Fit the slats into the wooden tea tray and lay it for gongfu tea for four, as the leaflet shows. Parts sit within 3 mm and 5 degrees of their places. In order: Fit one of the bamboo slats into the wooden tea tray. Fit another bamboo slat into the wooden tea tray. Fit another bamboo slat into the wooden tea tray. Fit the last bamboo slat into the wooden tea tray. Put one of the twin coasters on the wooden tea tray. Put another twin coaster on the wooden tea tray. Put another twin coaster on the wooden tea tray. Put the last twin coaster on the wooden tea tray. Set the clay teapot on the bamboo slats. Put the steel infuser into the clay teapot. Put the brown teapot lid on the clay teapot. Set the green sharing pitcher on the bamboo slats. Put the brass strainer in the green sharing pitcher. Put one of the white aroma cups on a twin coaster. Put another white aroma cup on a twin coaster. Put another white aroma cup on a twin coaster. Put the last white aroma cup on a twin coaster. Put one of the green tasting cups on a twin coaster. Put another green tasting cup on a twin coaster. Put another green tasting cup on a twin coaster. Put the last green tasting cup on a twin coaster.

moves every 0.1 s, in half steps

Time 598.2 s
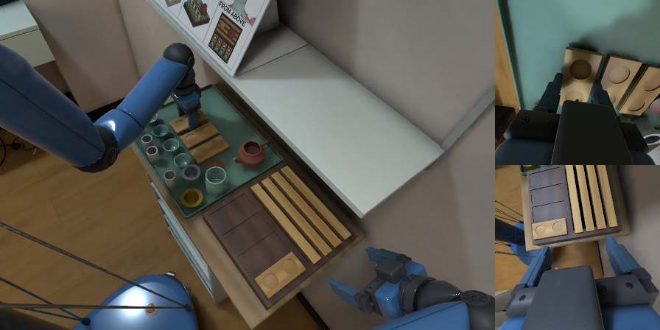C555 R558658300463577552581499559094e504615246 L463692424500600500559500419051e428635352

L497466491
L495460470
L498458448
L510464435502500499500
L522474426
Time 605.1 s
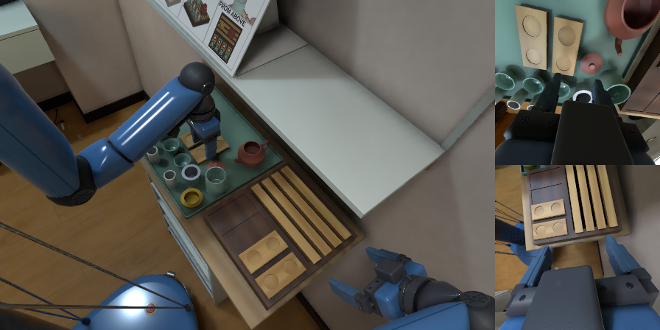C555 R558658300463577552581499559094e504615246 L479678389500600499559499419055e421638335

L476530596
L480530590
L481530582
L486528561
L490526538
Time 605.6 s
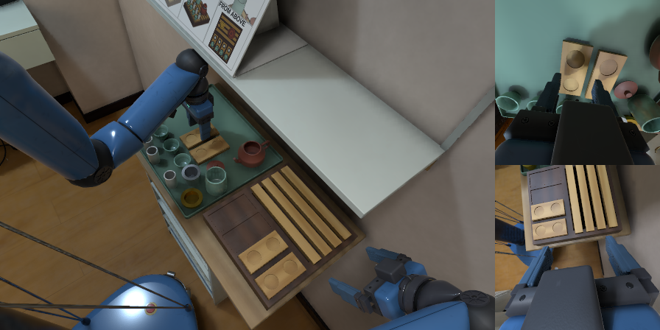C555 R558658300463577552581499559094e503615246 L473686410500600499559499419055e427637345

L494522519
L497518510
L499516503
L500514500
hold
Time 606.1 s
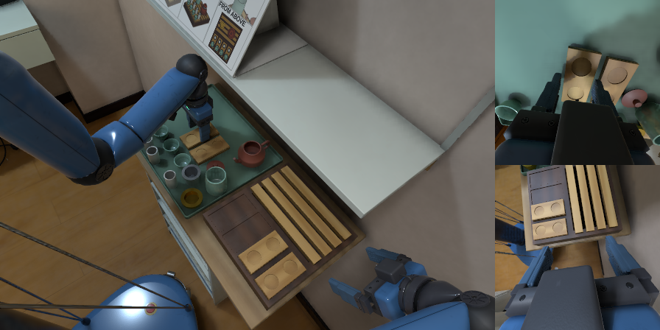C555 R558658300463577552581499559094e503615246 L473691411500600500559500419055e427636346

L500502500
L500500500
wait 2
L500502500
L499506498
L497508499501502502500
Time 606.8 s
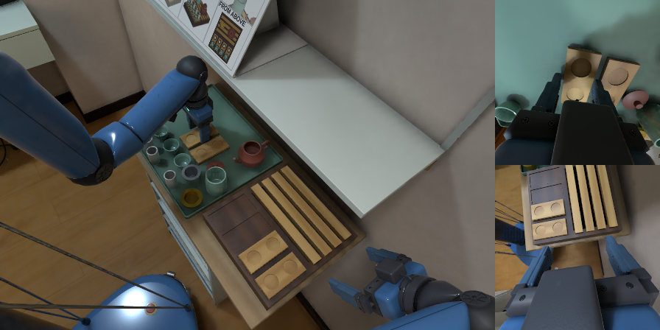C555 R558658300463577552581499559094e504615246 L473692411500600500559500419055e427636346

L497510499
L499508498
L499508498
hold
hold
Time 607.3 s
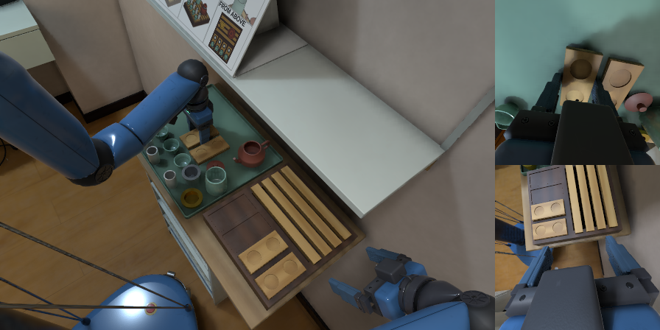C555 R558658300463577552581499559094e504615246 L473694411499600500558501419055e427636345

L500498500500500500496
hold
hold
L500500500502500499496
hold
hold
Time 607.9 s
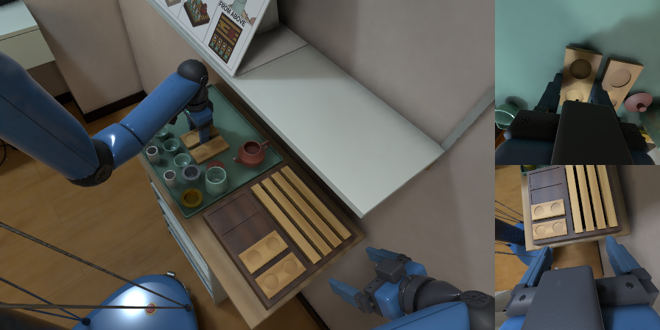C555 R558658300463577552581499559094e504615246 L473694411499600501558501419051e427637345

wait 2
L498494501
L497484499
L498474494
L499466485
L496460467
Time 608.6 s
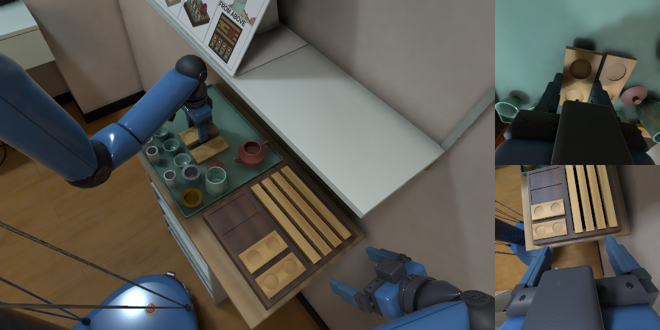C555 R558658300463577552581499559094e504615246 L472689409499600501558501419051e426637344

L494458449
L500460436499500498500
L508464429501500497500
L517468425500498496500
L524470425500498496500
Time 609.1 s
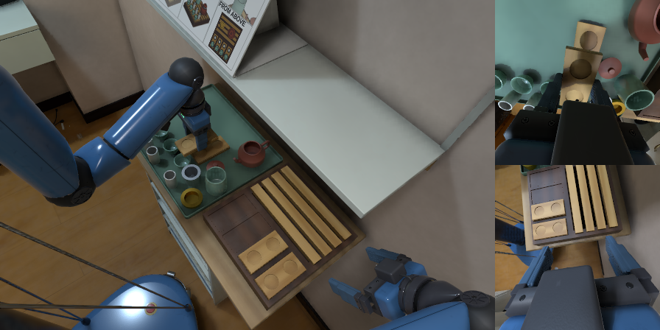C555 R558658300463577552581499559094e504615246 L474678392501600502559501419051e420638334

L529476429501500497500
L536486431501500497500
L540494430
L543498431
L545498430
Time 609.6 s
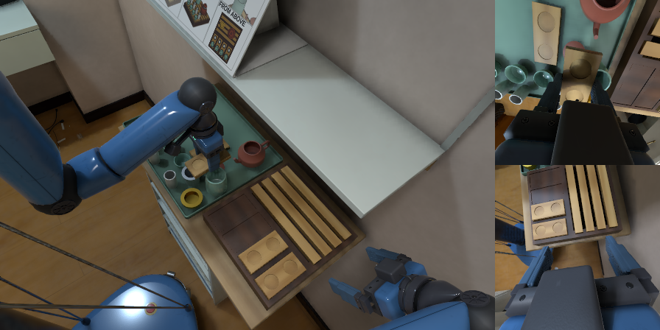C555 R558658300463577552581499559094e504615246 L484675373503600504559502419051e416638331

L547498430
L546500428
L546502428
L546508428497502499500
L543514427496502501500
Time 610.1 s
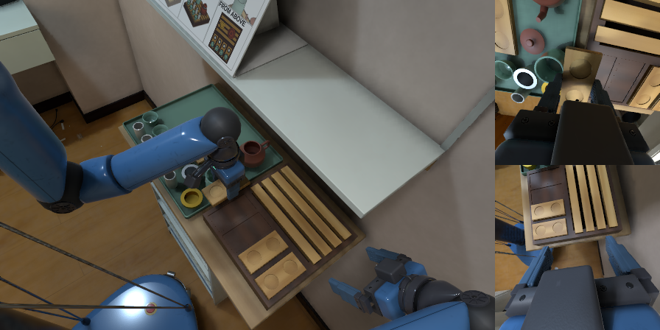C555 R558658300463577552581499559094e503615246 L496675353503600504559501419051e419638332

L541516425
L538516424496500501500
L536516429495500504500
L532516441
L524516461
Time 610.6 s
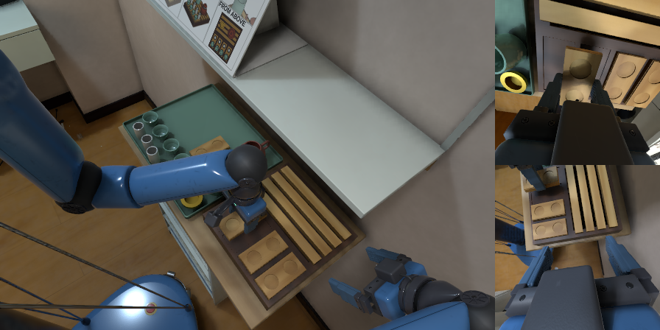C555 R558658300463577552581499559094e503615246 L506680334500600501559501419051e428638331

L514516480498500501500
L509514490
L504512494
L503510497
L502510499
